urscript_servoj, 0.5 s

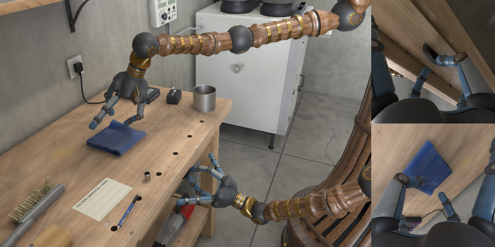R joints 14 79 -59 42 42 -84 69, 1024 -243 268, 38 -16 -91, 60 -71 37, 48, tips 0 -34 179, 146 0 157, 0 33 179, -146 0 158. L joints 20 49 -115 55 -106 -59 171, 798 -106 38, 67 -68 32, 22 -22 -95, 30, tips 0 25 178, 146 0 157, 0 -25 179, -146 0 158. Torso joints 279. Camera 1122 749 820, -28 -81 -52, -94 34 -2
servoj([0.2476, 1.3747, -1.0230, 0.7367, 0.7280, -1.4634, 1.2006]) # right
rq_move(193) # right
set_thumb([0.000, -0.034, 0.179]) # right
set_index([0.146, 0.000, 0.157]) # right
set_middle([0.000, 0.033, 0.179]) # right
set_ring([-0.146, 0.000, 0.158]) # right
servoj([0.3412, 0.8602, -2.0115, 0.9659, -1.8568, -1.0283, 2.9825]) # left
rq_move(216) # left
set_thumb([0.000, 0.025, 0.178]) # left
set_index([0.146, 0.000, 0.157]) # left
set_middle([0.000, -0.025, 0.179]) # left
set_ring([-0.146, 0.000, 0.158]) # left
set_torso([0.279])

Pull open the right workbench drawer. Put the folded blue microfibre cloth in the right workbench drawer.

servoj([0.1982, 1.3974, -0.9600, 0.6295, 0.8600, -1.5608, 0.9756]) # right
set_index([0.145, 0.000, 0.158]) # right
set_middle([0.000, 0.034, 0.179]) # right
set_ring([-0.145, 0.000, 0.158]) # right
servoj([0.3150, 0.8656, -1.9936, 0.9481, -1.8446, -1.0169, 2.9852]) # left
set_index([0.146, 0.000, 0.158]) # left
set_middle([0.000, -0.025, 0.178]) # left
